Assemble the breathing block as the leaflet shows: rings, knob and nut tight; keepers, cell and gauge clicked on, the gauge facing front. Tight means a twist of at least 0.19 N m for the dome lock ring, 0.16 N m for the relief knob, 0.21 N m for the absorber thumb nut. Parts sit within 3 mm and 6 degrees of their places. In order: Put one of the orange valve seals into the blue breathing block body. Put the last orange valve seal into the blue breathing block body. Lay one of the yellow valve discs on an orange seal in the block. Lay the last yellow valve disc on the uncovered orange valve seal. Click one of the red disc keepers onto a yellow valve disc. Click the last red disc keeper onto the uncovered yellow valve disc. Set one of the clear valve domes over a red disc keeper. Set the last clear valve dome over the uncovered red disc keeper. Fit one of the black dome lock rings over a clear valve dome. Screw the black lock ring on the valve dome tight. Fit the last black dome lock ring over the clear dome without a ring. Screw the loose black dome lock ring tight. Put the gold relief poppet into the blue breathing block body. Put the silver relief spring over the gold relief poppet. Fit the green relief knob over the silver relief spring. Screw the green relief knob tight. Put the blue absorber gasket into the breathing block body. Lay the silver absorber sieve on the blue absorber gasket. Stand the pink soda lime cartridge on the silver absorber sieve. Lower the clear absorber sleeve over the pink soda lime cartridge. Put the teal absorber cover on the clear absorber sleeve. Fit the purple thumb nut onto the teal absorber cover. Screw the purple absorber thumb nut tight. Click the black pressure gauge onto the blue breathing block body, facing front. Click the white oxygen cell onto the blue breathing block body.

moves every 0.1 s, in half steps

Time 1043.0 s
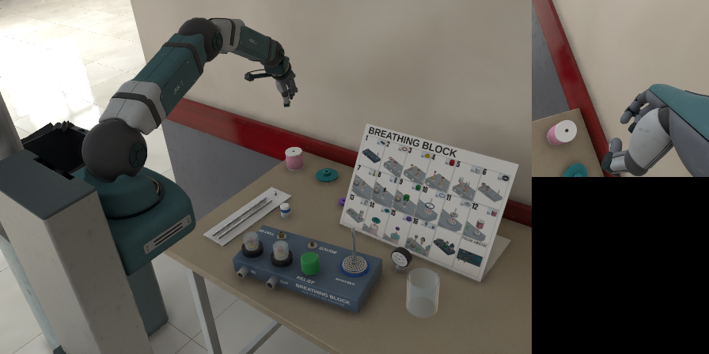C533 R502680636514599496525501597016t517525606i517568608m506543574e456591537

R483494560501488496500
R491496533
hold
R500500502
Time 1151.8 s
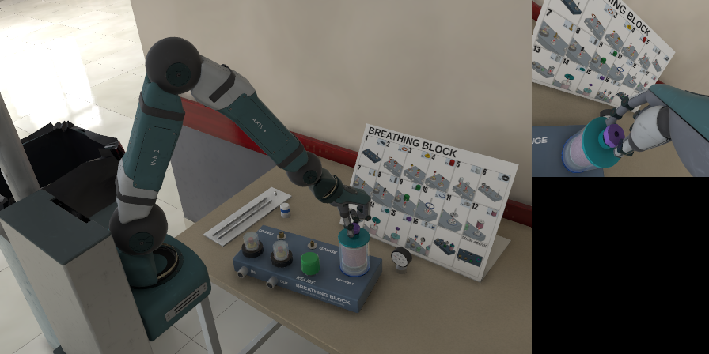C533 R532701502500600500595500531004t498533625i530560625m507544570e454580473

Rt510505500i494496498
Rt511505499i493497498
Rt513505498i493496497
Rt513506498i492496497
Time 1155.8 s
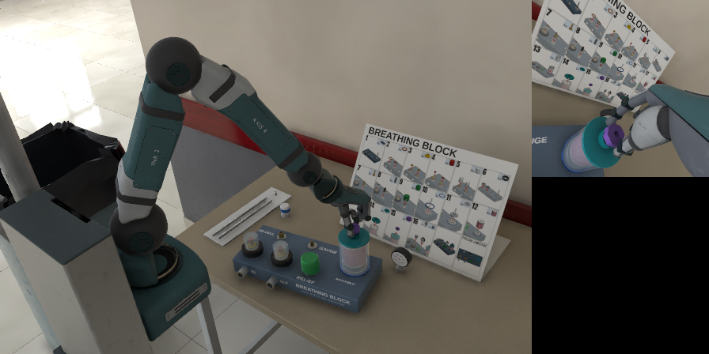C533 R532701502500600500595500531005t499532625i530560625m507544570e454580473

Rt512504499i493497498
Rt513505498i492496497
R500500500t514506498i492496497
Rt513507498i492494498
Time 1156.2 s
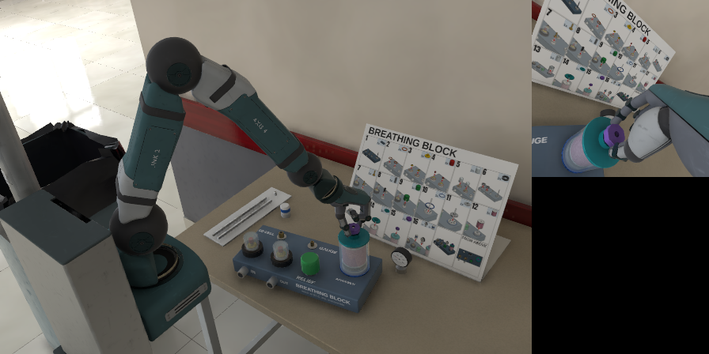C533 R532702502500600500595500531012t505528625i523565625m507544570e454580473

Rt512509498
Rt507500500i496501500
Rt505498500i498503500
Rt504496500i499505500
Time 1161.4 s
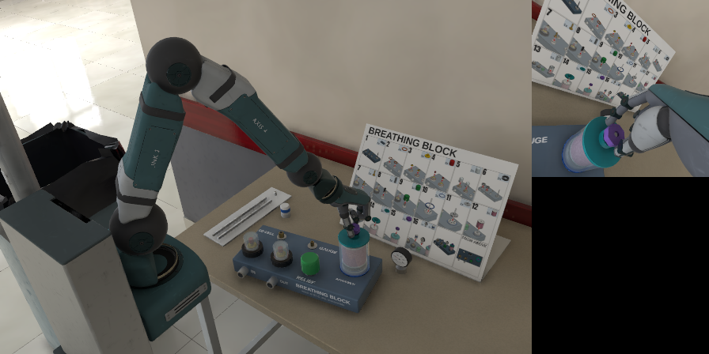C533 R532702502500600500595500531003t498533625i531559625m507544570e454580473

Rt509505500
Rt510505500i494496498
Rt512505499i494497498
Rt512505498i492497497
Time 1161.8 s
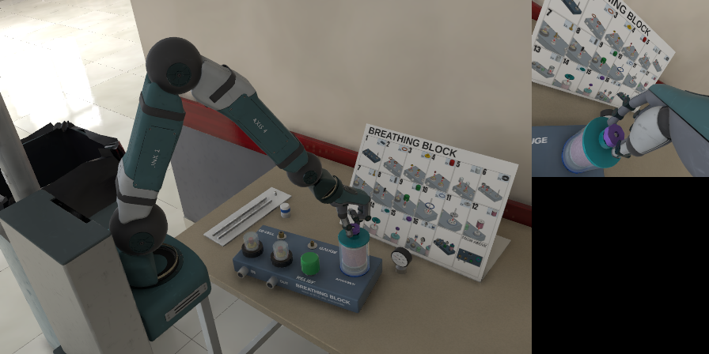C533 R532702502501600500595500531007t501531625i528561625m507544570e454580473

Rt513506498i492496498
Rt513507498i492495498
Rt512509498i494494498
R500500500t510510498
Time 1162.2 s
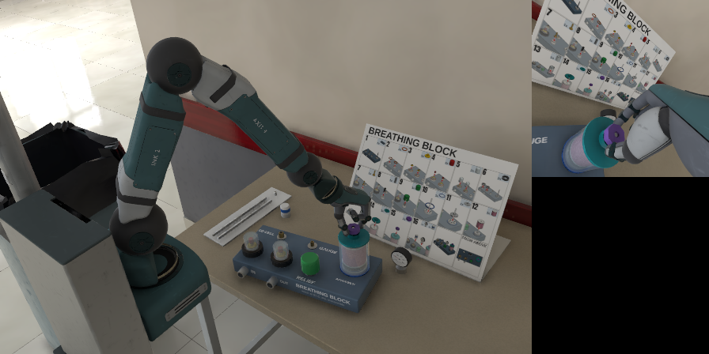C533 R532702502500600500595500531014t511526625i517566625m507544570e454580473

Rt505499500i498503500
Rt503496499i498506500
Rt501496499i500506500
Rt493498500i506503500
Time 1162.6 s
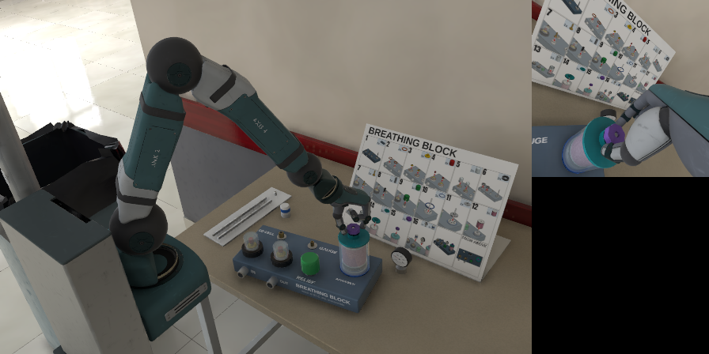C533 R532702502501600500595500531020t515522625i514571625m507544570e454580473

Rt485503500i514497500
Rt482508500i518492500
Rt486510499i513491500
Rt496510499i505491499
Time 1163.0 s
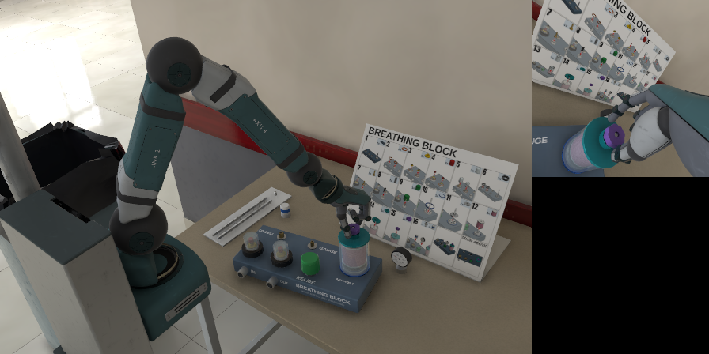C533 R532702502500600500595500531013t497527625i532566625m507544570e454580473

Rt504510500i497490499
Rt508510500i494490498
Rt509506501i495494499
Ri495495498
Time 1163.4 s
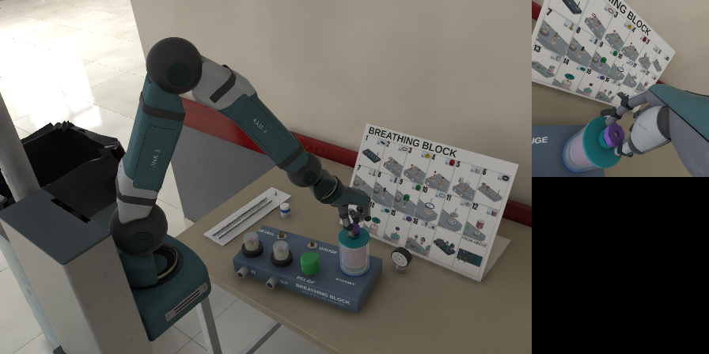C533 R532702502500600500595500531003t498533625i531559625m507544570e454580473

Rt510504500i495496498
Rt511504499i494497498
Rt512505499i493497498
Rt513505498i492496498
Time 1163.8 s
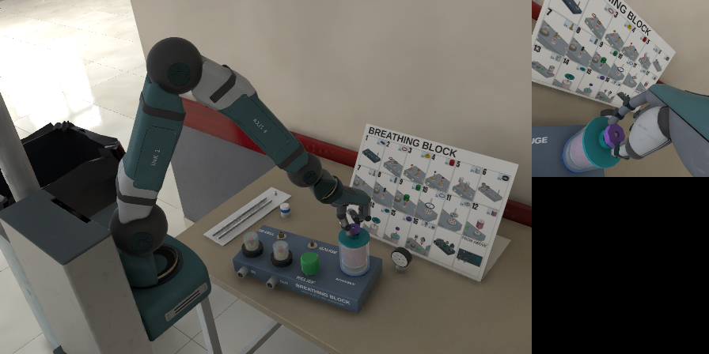C533 R532702502500600500595500531009t503529625i526563625m507544570e454580473

Rt513506498i492495498
Rt512508498i492494498
Rt510509498
Rt506499500i497503500
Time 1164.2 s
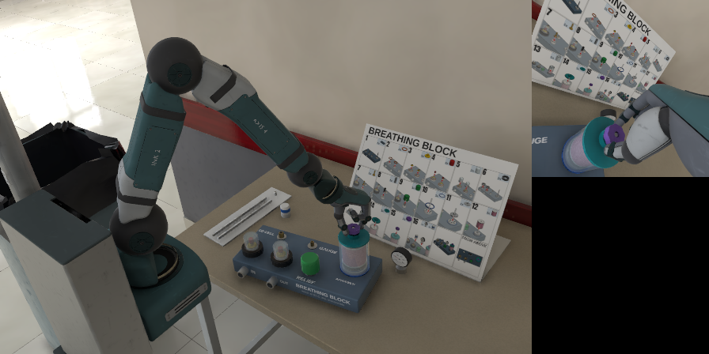C533 R532702502500600500595500531014t512526625i517566625m507544570e454580473

Rt504497500i499505500
Rt502496500i499506500
Rt496497500i504504500
Rt488501500i511500500
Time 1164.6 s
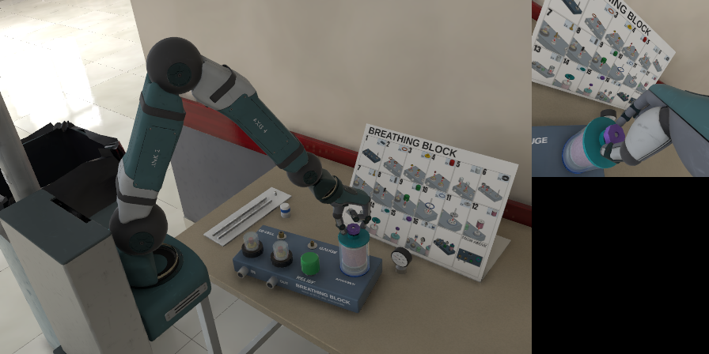C533 R532702502500600500595500531021t515522625i515572625m507544570e454580473

Rt482506500i517494500
Rt483509499i515491500
Rt491510499i508491500
Rt501511499i500490499
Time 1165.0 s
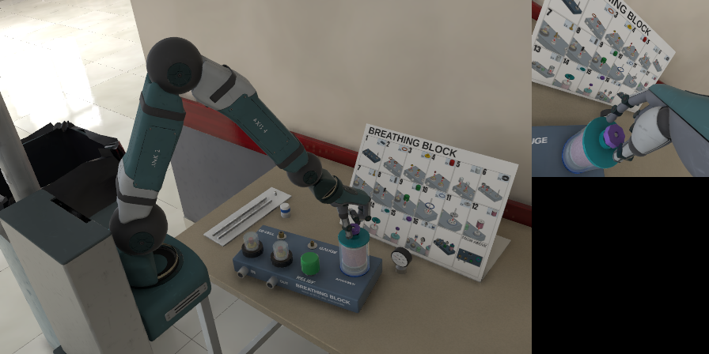C533 R532702502500600500595500531010t496529625i533564625m507544570e454580473

Rt508511500i495490498
Rt509507501i494492498
Rt509505500
Rt510505500i495496498
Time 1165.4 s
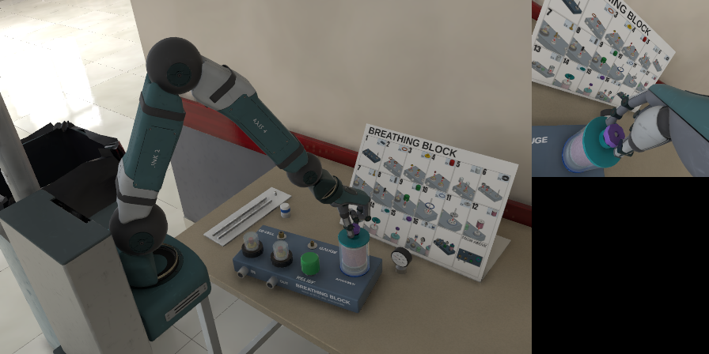C533 R532702502500600500595500531004t498532625i531560625m507544570e454580473

Rt511505500i494496498
Rt511504499i493497498
Rt512505499i492496498
Rt513506498i492496498
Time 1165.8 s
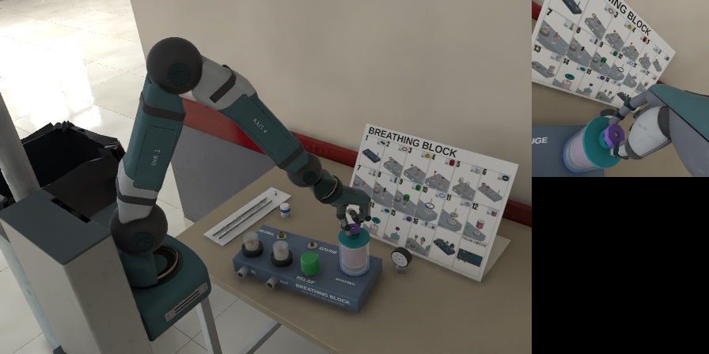C533 R532702502500600500595500531009t503529625i525563625m507544570e454580473

Rt513507498i493495498
Rt511508498i494494498
R500500500t507499500i496502500
Rt504497500i497504500
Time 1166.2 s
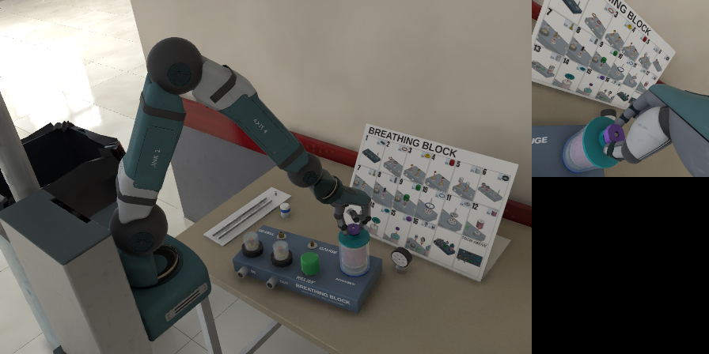C533 R532702502500600500595500531015t513526625i515567625m507544570e454580473

Rt503495500i499506500
Rt499497500i501504500
Rt491499500i508502500
Rt484504500i515496500
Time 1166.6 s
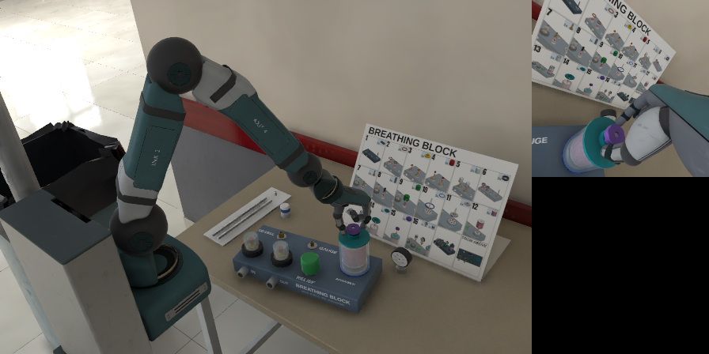C533 R532702502500600500595500531021t513522625i517572625m507544570e454580473

Rt482509499i517492500
Rt488510499i511491500
Rt497510499i503491499
Rt505511500i496490498
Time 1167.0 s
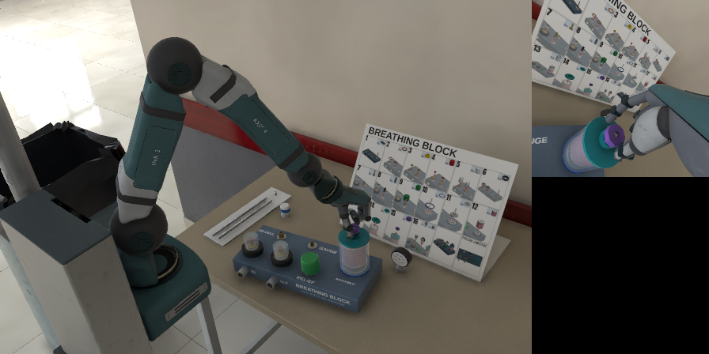C533 R532702502500600500595500531008t496531624i533563625m507544570e454580473

Rt508510500i494490498
Rt509506501i495494499
Rt509505500
Rt510505500i494496498
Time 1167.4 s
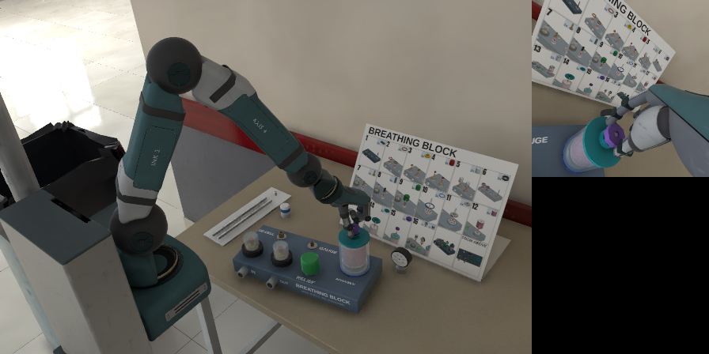C533 R532702502500600500595500531005t498532625i530560625m507544570e454580473

Rt511505499i493496497
Rt513505498i492496497
Rt513505498i492496497
Rt513507498i492495498
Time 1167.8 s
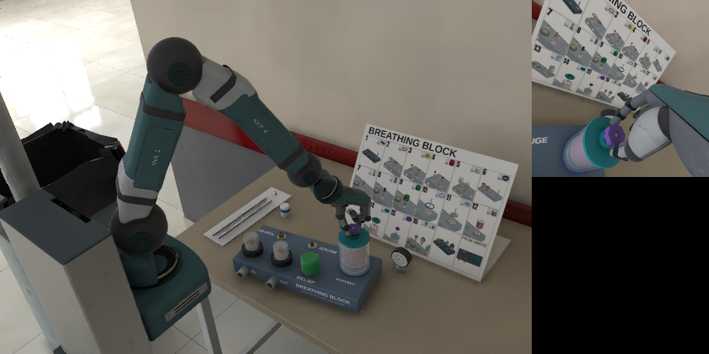C533 R532702502500600500595500531011t504528625i524564625m507544570e454580473

Rt512508498i493494498
Rt511509498
Rt507499500i497503500
Rt506496500i499505500
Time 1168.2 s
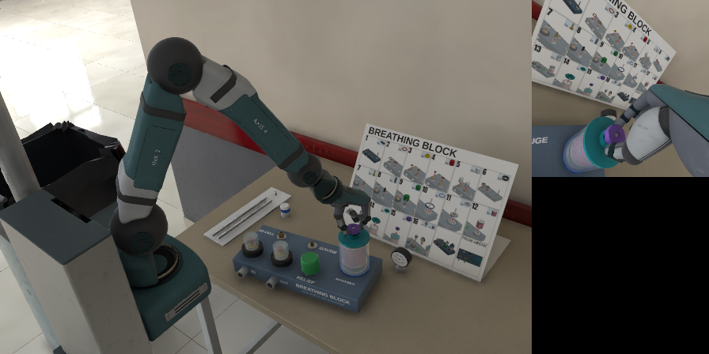C533 R532702502500600500595500531015t511526625i515566625m507544570e454580473

Rt504496500i500506500
Rt496498500i505503500
Rt487502500i513499500
Rt482507500i517493500
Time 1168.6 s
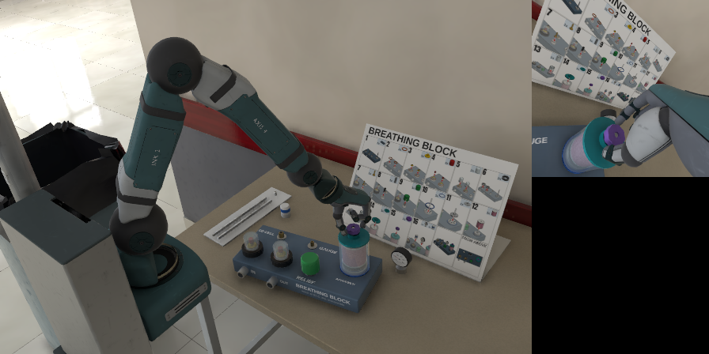C533 R532702502500600500595500531021t510522625i520572625m507544570e454580473

Rt484509499i514491500
Rt493510500i506491500
Rt502511500i498490499
Rt508511500i494490498
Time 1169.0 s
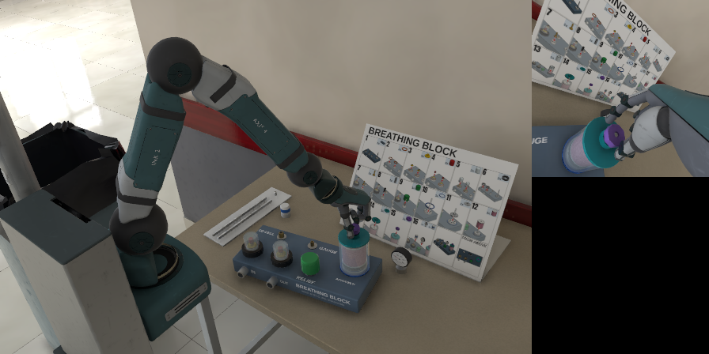C533 R532702502500600500595500531006t496531624i532561625m507544570e454580473

Rt510507501
Ri495495498
Rt510504500i495496498
Rt511504499i494496498
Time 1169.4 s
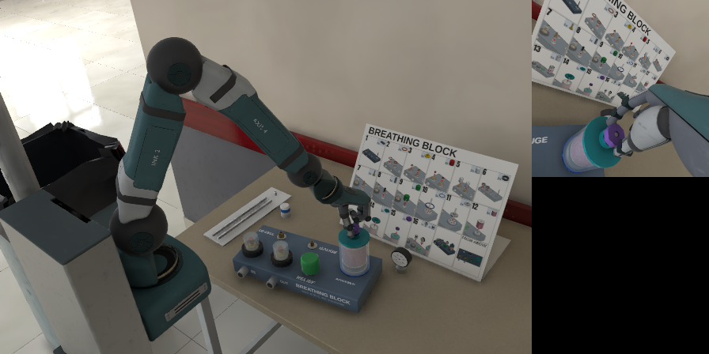C533 R532702502500600500595500531005t498532625i530560625m507544570e454580473

Rt513504499i493497498
Rt514504499i492497498
Rt516505499i492497498
Rt516506499i492495498
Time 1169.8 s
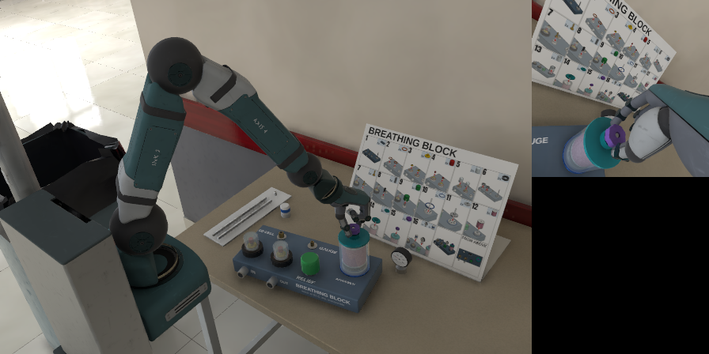C533 R532702502500600500595500531011t502528624i522564625m507544570e454580473

Rt515508499
Rt511499500i495503500
Rt510497500i497505500
Rt509496500i498507500
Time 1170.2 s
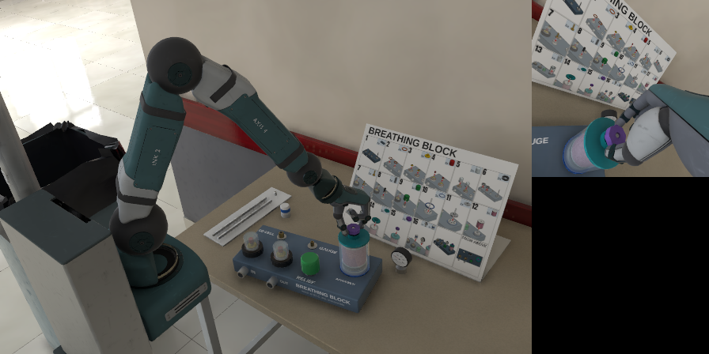C533 R532702502500600500595500531016t510524625i515567625m507544570e454580473

Rt500498500i502504500
Rt490500500i510501500
Rt483505500i516495500
Rt483509499i517491500
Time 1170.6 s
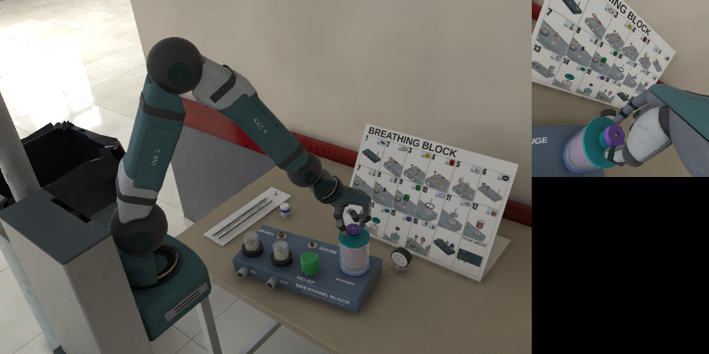C533 R532702502500600500595500531021t509522625i520572625m507544570e454580473

Rt490510500i510491500
R500502500t499510500i501491499
Rt506510500i495490498
R500500500t508510500i494490498
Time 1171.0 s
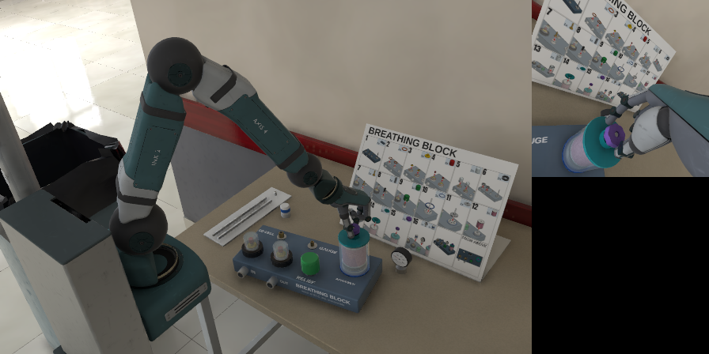C533 R532702502500600500595500531005t497532625i532561625m507544570e454580473

Rt508506501i495494499
Rt509505500i495496498
Rt510504500i494497498
Rt512504499i493497498
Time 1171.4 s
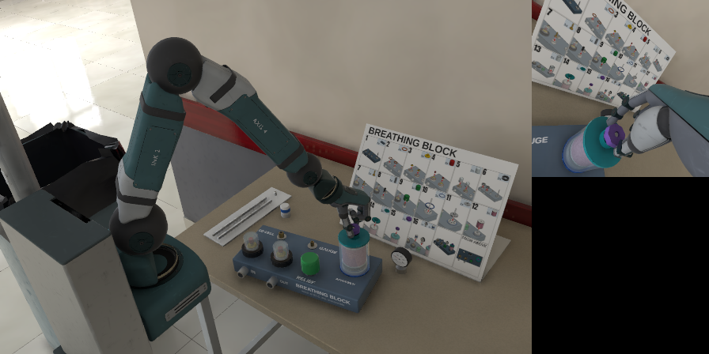C533 R532702502500600500595500531005t498532625i529560625m507544570e454580473

Rt514504499i492497498
Rt516504499i492497498
Rt517505499i492496498
Rt518506499i493495498
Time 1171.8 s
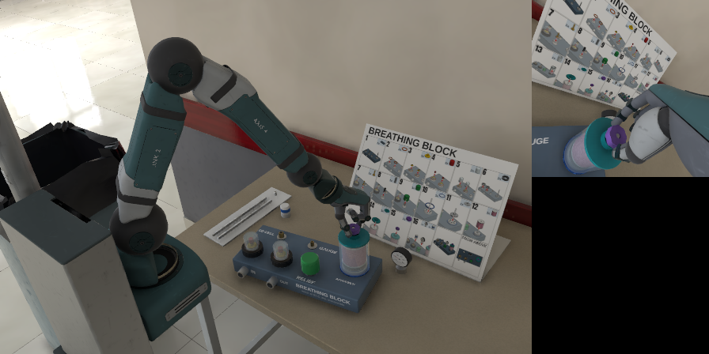C533 R532702502501600500595500531011t501528623i520564625m507544570e454580473

hold
Rt513505500i498497499
Rt513499501i499503500
Rt513494502i498507501
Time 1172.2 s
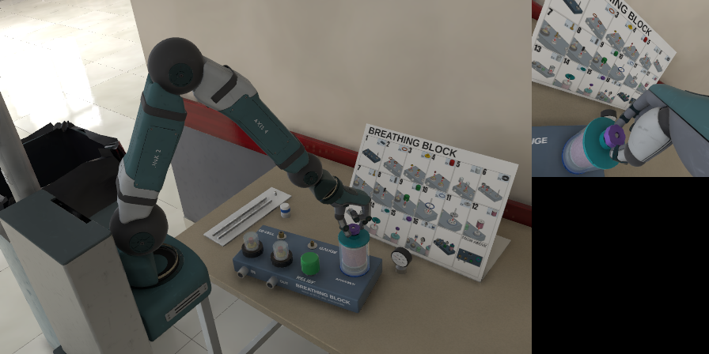C533 R532702502501600500595500531015t506525624i515566625m507544570e454580473

hold
Rt504497500i500504500
Rt500499500
Ri501501500
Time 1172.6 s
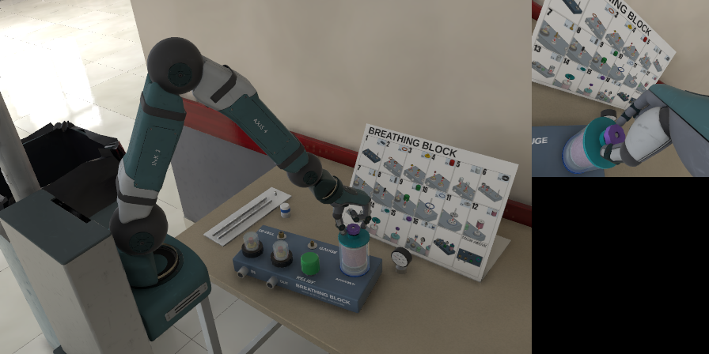C533 R532702502500600500595500531022t515521625i515572625m507544570e454580473

Rt500501500i499500500
Rt500500499i500500501m500500502
Rm499499504
Ri501500500m499500502
Rt500498500i500502500m500500502
Rt500498500
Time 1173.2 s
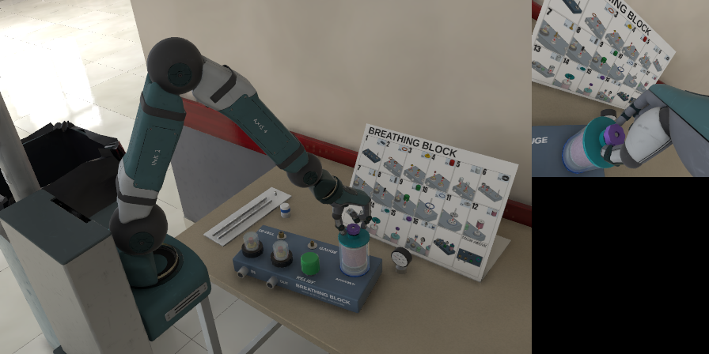C533 R532702502500600500595500531024t515520624i515574626m506544573e454580473

hold
R500502500m500500501
hold
hold
R500502500
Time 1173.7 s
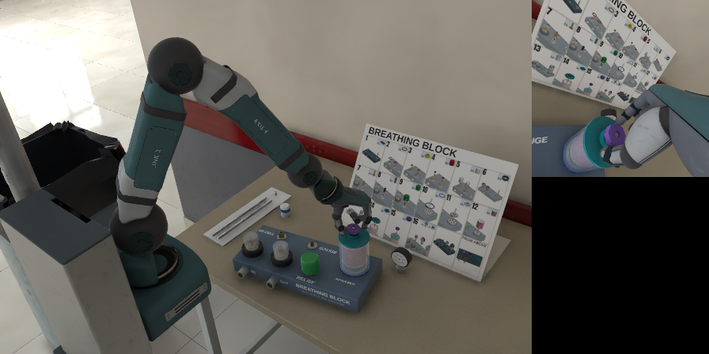C533 R532702502500600500595500531025t515520624i515575626m506544574e454580473

hold
hold
R500502500
hold
hold
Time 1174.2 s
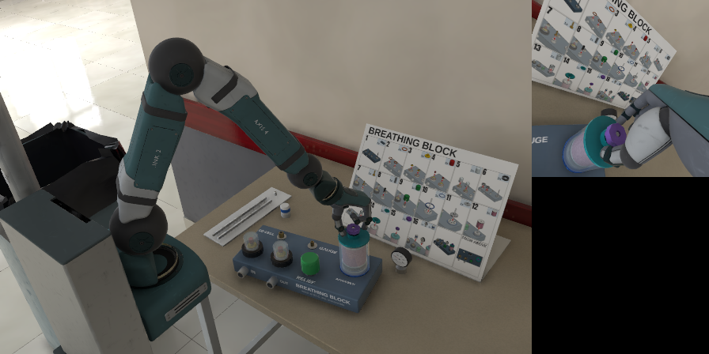C533 R532703502500600500595500531025t515520624i515575626m506544574e455580473

R500502500
hold
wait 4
R500498500
R500496500
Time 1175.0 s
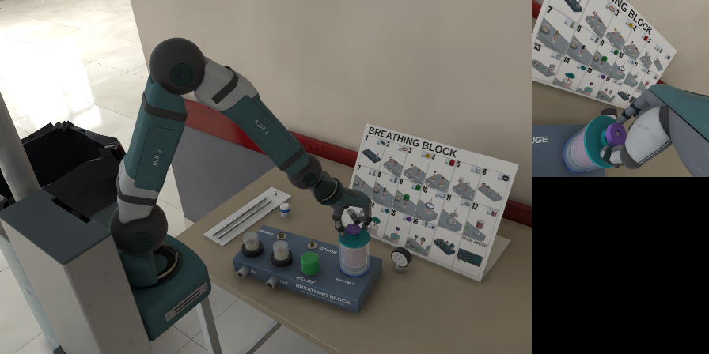C533 R532703502500600500595500531025t515520624i515575626m506544574e455580474

R500496500
R500496500
R500496500
hold
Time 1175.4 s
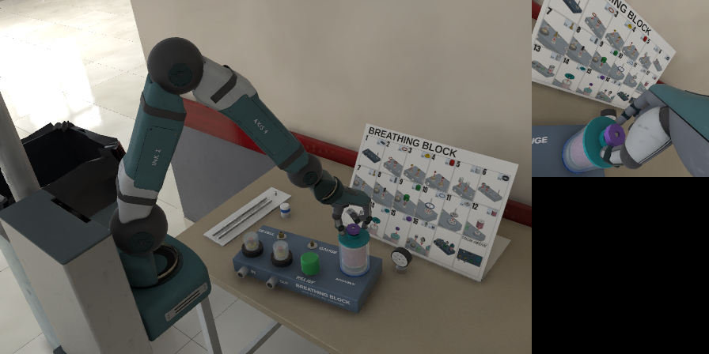C533 R532702502500600500595500531025t515520624i515575626m506544574e454580473

hold
hold
Rt500505500i500494499
hold
Ri500494500
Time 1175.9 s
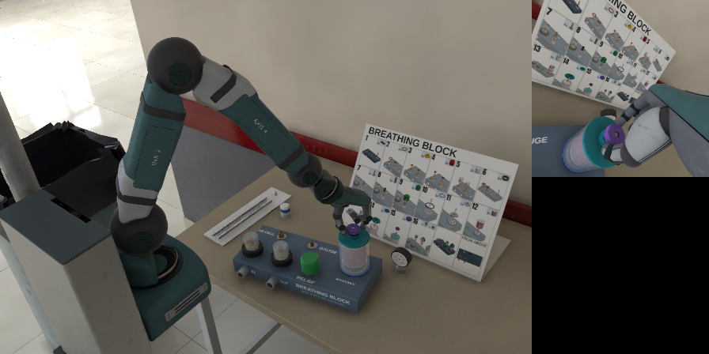C533 R532702502500600500595500531019t515523624i515570625m506544574e454580473

Rt500504500i500496500
Rt500498500i500496500
Rt500498500i500495500
Rt500503499i500497499
Rt500509498i501493498m500500498
Rt501513498i502489497m500500497
Rt501512498
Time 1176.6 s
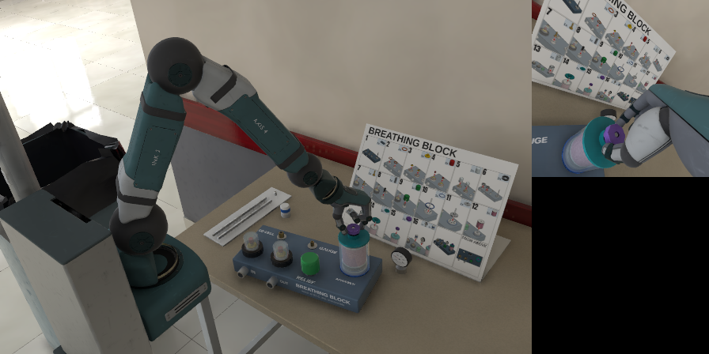C533 R532702502500600500595500531016t515524624i515567625m507544573e454580473

Rm500500497
Rm500500497
Rt501507499i501493499m500500497
Rt500504499i500496499m500500497
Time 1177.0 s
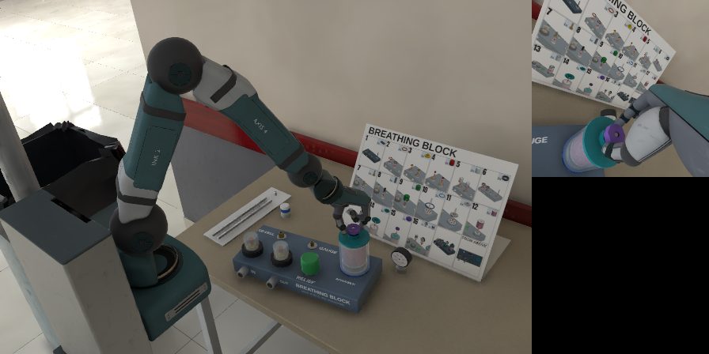C533 R532702502500600500595500531016t515524624i516567625m507544569e454580473

Rm500500497
Rm500500497
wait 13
Rt501509498i501492498m500500501
Rt501513497i502488497m500501499
hold
Rm500501498
R500498500502504500500m500500498
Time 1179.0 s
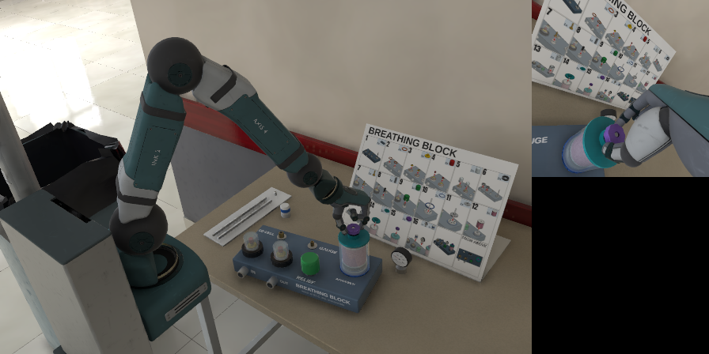C533 R532702502500600500595500531016t515525624i516566625m507545564e454580473

R500498500506508503500
R500500498506510503500
R500500498506510501500
R500498498508510501500
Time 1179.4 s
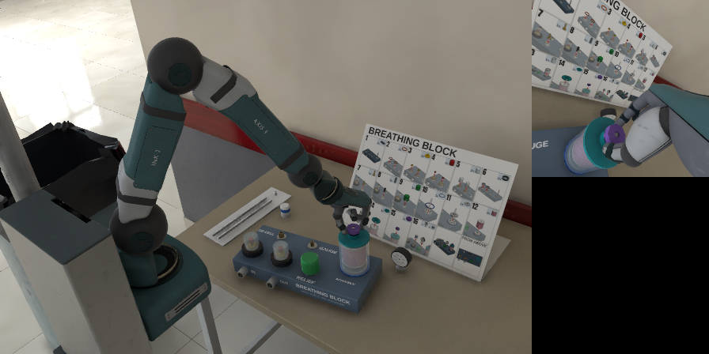C533 R532702502499600503597500525016t515525624i516566625m507545563e454580473

R500498498508512501500
R500500498508512501500
R500500498508512501500
R500500498508512501500
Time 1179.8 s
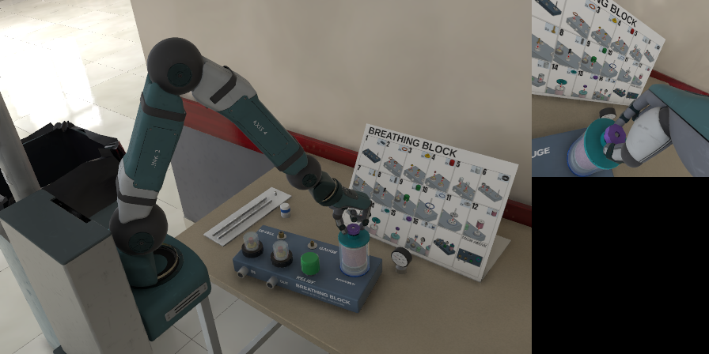C533 R532702502499600509598500517016t513525624i516566625m507545563e454580473

R501500496508512501500t504514497i501487496
R501498496508510501500t506517496i502484495
R498500498508510501500t506519495i502482494
R498500498506510499500t506522494i503479493
